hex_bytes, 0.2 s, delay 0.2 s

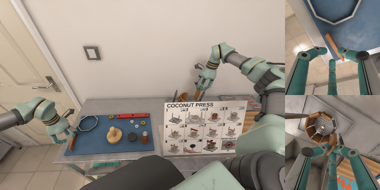R 389 430 555, -5 100 0, 100 5 -3, 3, tips 0 -13 146, 5 5 145, -7 5 145. L -414 559 283, 0 100 0, 98 0 18, 30, tips 0 23 147, 20 -12 147, -19 -12 146. Base. Head -24 41. Camera 635, 0 66 75, 100 0 0

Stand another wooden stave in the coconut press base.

801804834800800800FFF800800800800800800800800800800800800800800800CAD800800800800800800800800800800800800800800
